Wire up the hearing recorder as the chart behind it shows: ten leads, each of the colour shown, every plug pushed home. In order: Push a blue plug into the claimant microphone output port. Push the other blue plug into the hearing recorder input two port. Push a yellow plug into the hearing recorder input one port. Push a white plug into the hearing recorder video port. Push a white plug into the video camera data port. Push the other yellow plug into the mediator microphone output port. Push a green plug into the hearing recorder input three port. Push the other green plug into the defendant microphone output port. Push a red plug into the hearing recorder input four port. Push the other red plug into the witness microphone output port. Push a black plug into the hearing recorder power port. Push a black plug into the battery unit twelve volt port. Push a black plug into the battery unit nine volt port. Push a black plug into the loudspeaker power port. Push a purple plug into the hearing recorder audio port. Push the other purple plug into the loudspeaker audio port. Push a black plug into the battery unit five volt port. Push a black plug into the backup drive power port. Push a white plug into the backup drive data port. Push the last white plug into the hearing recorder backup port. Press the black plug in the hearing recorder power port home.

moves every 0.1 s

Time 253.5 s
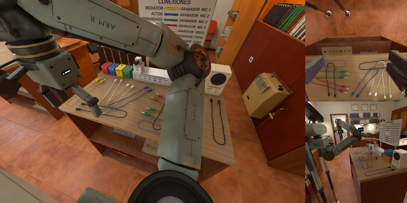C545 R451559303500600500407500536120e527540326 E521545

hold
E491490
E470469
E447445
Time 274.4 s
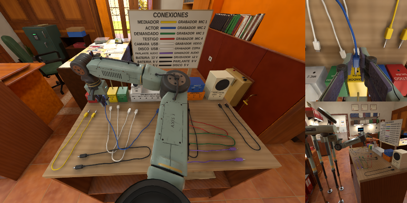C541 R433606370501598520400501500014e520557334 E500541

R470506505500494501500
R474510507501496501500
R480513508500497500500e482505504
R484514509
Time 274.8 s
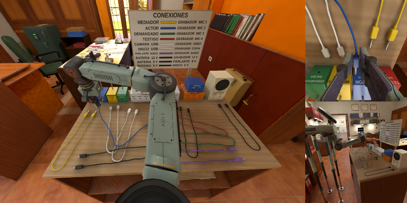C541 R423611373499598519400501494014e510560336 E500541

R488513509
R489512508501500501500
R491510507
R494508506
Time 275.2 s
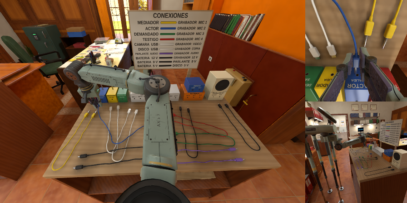C541 R418616376499598520400500494014e506563337 E500541

R496505505
R497503503
hold
hold
R500500500
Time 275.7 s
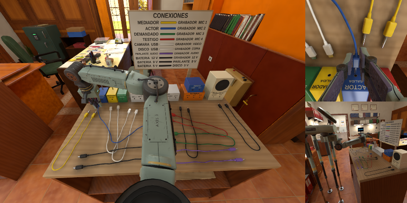C541 R417617377499598520400500494014e504564337 E500541

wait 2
R500499501
hold
R500499502500499500500
R500499504
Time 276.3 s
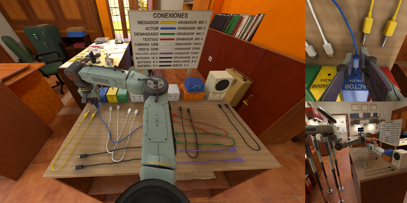C541 R417617377499598520400500493014e504564337 E500541

R500499505
R499500505
R499500505
R500499505
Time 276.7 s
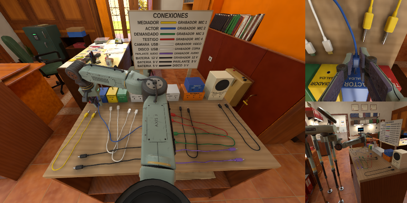C541 R417617379499598520400500493014e503565337 E500541

R500499504
hold
R499499501
hold
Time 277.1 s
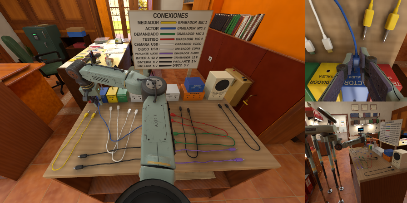C541 R417617380499598520400500493014e503565338 E500541

hold
R500500501
R500499502
R500499504
R499500505
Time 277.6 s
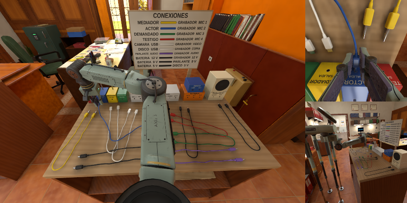C541 R417617381499598520400500493014e502565338 E500541

R499500507
R499500508
R499500508
R499500509
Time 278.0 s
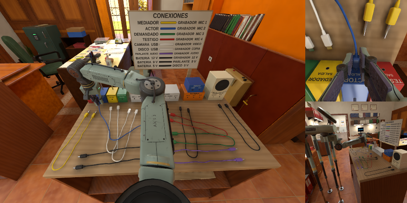C541 R417617383499598519400500493014e501565338 E500541

R499500510e497497499
R500500510
R500499508
R500499507
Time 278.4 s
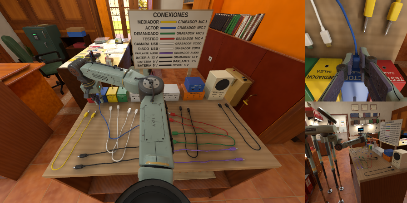C541 R417616385499598519400500493014e500564337 E500541

R500499505502500500500
hold
hold
R500499504
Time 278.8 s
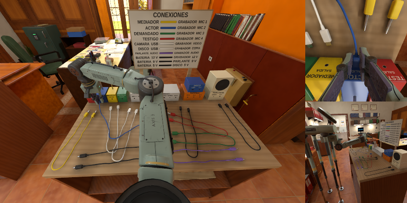C541 R417616385499598519400500493014e500564337 E500541

R500499505
R500499505
R500499505
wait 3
R500499504
R500499503
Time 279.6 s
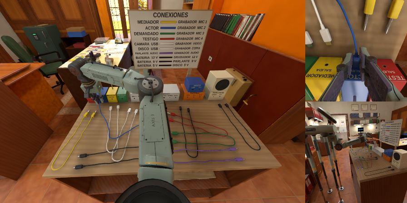C541 R417616386499598519400501493014e500564338 E500541

R500499501
R500499500
hold
R500499499
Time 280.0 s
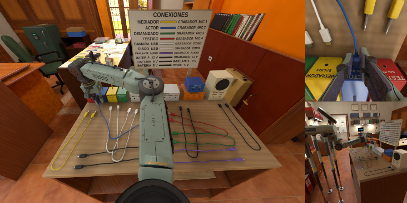C541 R417616385499598520400500493014e500564337 E500541

hold
hold
R500499499500500500514
hold
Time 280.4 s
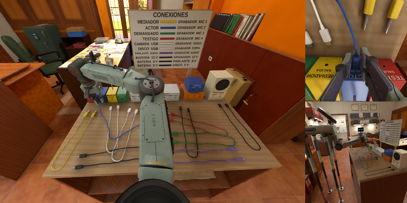C541 R417616385499598520400500493021e500564337 E500541

hold
hold
hold
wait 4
R500497499
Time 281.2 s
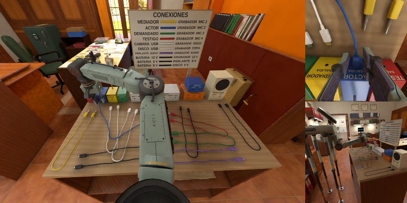C541 R417616385499598520400500493028e500564337 E500541

R500494497
R500488495
R501483492
R506478488500501500500
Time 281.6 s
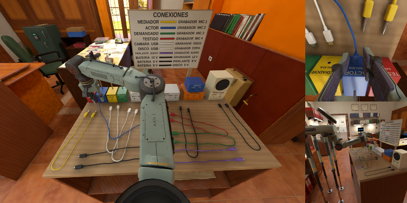C541 R417612383499598521400500493028e501562337 E500541

R513477485500502500500e515484496
R523482486501504500500
R531490487501505500500
R536495489501506500500
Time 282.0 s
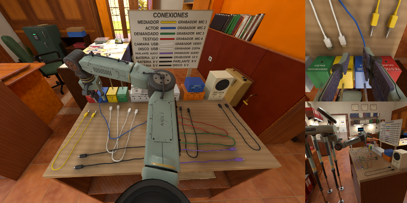C541 R426605377499598522400500498028e511557335 E500541

R535496490501506499500e533493493
R535496490501506499500
R535496489501506500500
R536497489501506500500
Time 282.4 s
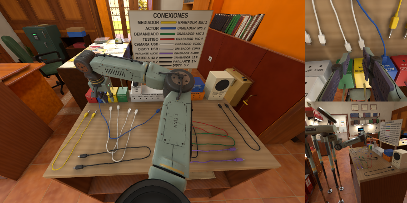C541 R440603373502597524400500507028e525555332 E500541

R536497489501506499500e532494487
R536498490501507499500
R537499492501507500500
R537501494501506500500
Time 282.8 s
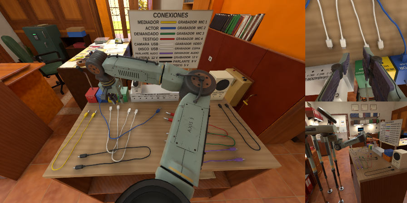C541 R455602369504596527401500516028e539554326 E500541

R537502495501506499500e529498484
R537502495501506499500
R538503496501507499500
R537505498501507499500
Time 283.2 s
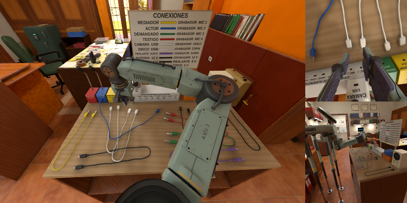C541 R471603367507596528403500525028e551555319 E500541

R536506500501506499500e524502482
R536506501501506499500
R537506501501507499500
R537507502501507499500e522504480
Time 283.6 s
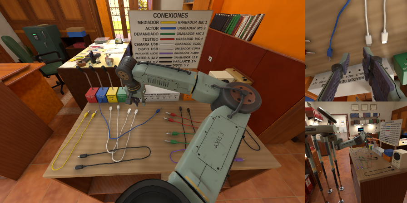C541 R486606367511595529406500534028e562556312 E500541

R536508502502506499500
R535508502502506499500
R533507501501506499500
R527505501501505500500e513502485
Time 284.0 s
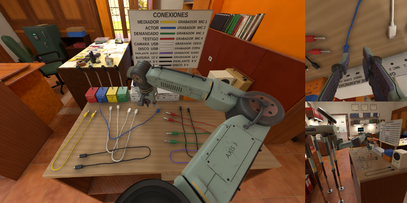C541 R501608368514594530409500542028e570558303 E500541

R521504501501503500500
R514503501500502499500
R509503500500502499500
hold
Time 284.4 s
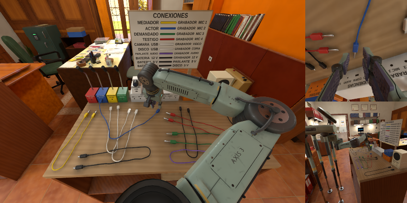C541 R508610368516594530411500545028e573560300 E500541

hold
hold
R500501501500501500500
R500504500500502500500
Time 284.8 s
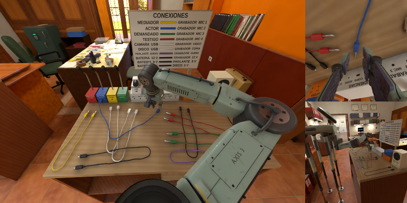C541 R508611368516594530411500547028e573560300 E500541

R499507500500503500500
R498511500500505500500
R498516501500506500500
R498519501500506501500
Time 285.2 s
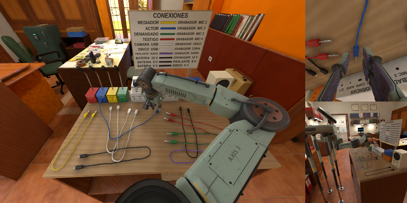C541 R507616368518594529415500553028e572561301 E500541

R499518500500504501500e499505503
R500516499500502500500
R500510499
R500506500
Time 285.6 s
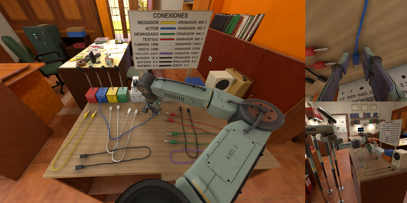C541 R507622368519594528417500555028e572563303 E500541

R500503500
hold
hold
hold
R500500500500500500481
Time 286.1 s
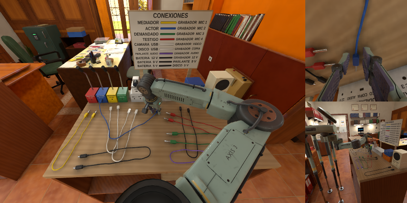C541 R507622368519594528416500555028e572564303 E500541

hold
hold
hold
hold
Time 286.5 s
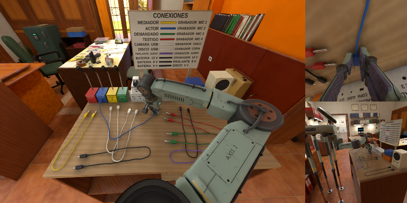C541 R507622368519594528417500555015e572564303 E500541

hold
hold
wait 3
R500497500
R500493499
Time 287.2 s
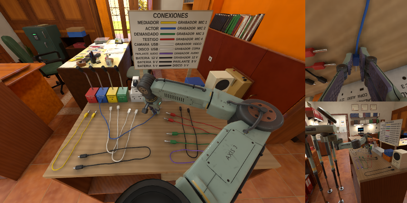C541 R507622368519594528416500555014e572564303 E500541

R500486498
R500480497500499500500
R495478498500496500500
R489480500500492500500
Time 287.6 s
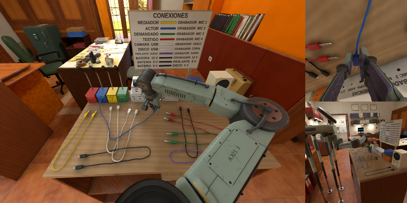C541 R506615367518594529415500553014e572561302 E500541

R484489502500489500500e495494505
R481498504500487500500
R481502504500486500500
R481503504500485501500
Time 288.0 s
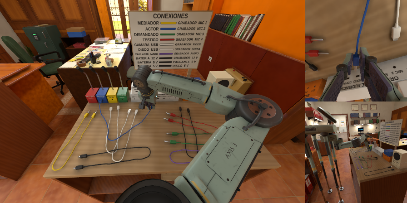C541 R499613369513594532407500537014e570561304 E500541

R481502504500485501500
R480501504500486500500
R481501505500487500500
R482501505500487500500e493502507
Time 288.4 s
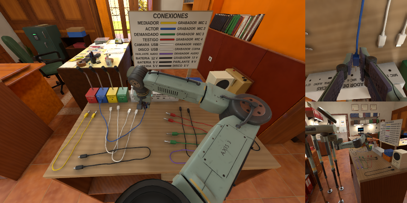C541 R491613370506594533402500518014e568563308 E500541

R483502504500487501500
R484502503500488501500
R486502504500490500500
R488502505500492500500
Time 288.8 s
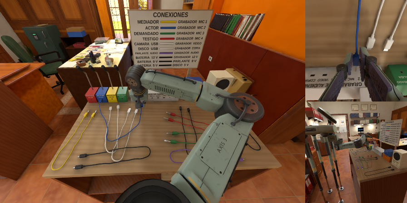C541 R485613372500594534400500500014e565564311 E500541

R491503508500494500500
R494504511500496500500
R497504512
R499504511e497500503
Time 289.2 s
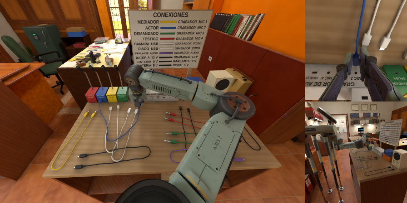C541 R482615376498594533400500494014e563565314 E500541

R500502507
R500501504
hold
R500501501
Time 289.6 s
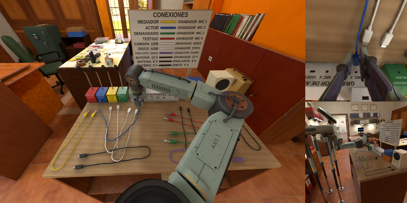C541 R482615378498594533400500494014e562565314 E500541

hold
hold
R500499501
hold
R499499503
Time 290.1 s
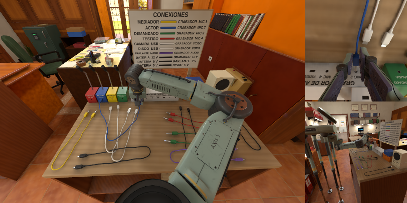C541 R482615379498594533400500494014e562565314 E500541

R499500504
R499500504500499501500
R500500504
R500500503
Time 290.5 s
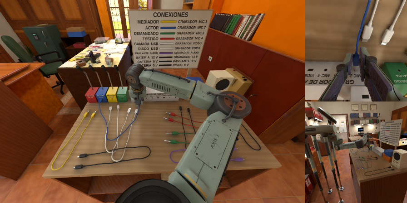C541 R481615380497594533400499494014e561566315 E500541

R500500502
hold
hold
R500500501
R499500502
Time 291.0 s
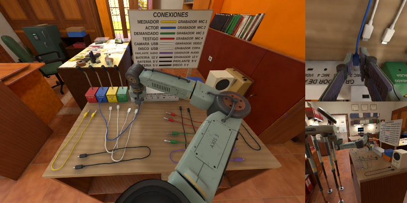C541 R481615381497594533400499494014e561566315 E500541

R499500504
R499500505
R500500507500500500500
R499500507
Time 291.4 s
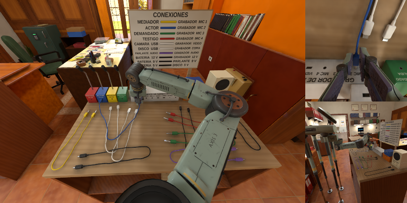C541 R481615383497594533400499494014e560566316 E500541

R500500508
R500500509
R500500509
R500500509
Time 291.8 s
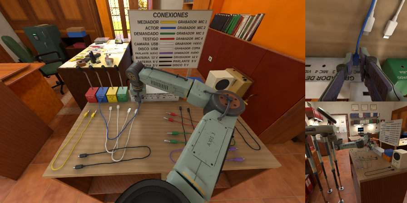C541 R481615385497595532400499494014e559567317 E500541

R500500510
R500500509
R500500508
R499500507
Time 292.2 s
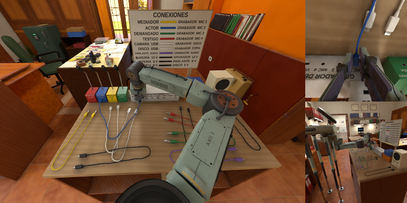C541 R481615387497595532400499494014e558567318 E500541

R500500506
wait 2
R500500504
R500500503
R500500501e501496499
R500500500
